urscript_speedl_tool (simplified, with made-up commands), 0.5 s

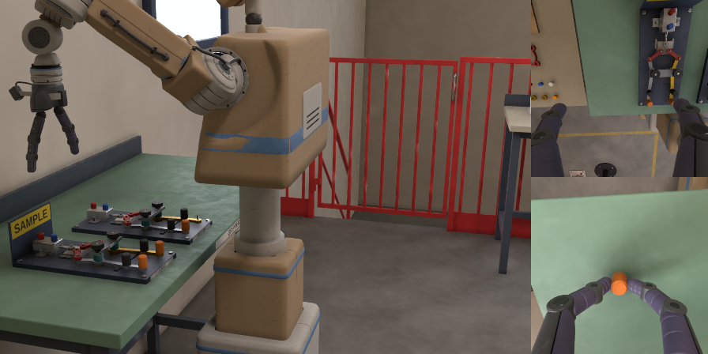R -34 588 2246, 0 100 0, -37 0 -93, 15, tips 0 -16 146, 0 15 147. L -424 319 1282, 0 100 0, 28 0 96, 126, tips 0 75 146, 0 -74 147. Base. Camera 1472, 0 27 96, 100 0 0

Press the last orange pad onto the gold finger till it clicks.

right: speedl(in_tool([-0.005, 0.030, -0.054, 0.00, 0.00, 0.00]), a=5)
right: rq_move(254)
right: set_thumb([0.000, 0.000, 0.000])
right: set_index([0.000, 0.000, 0.000])
left: speedl(in_tool([0.000, 0.000, 0.000, 0.00, 0.00, 0.00]), a=5)
left: rq_move(0)
left: set_thumb([0.000, 0.000, 0.000])
left: set_index([0.000, 0.000, 0.000])
set_base([0.000, 0.000, 0.000])
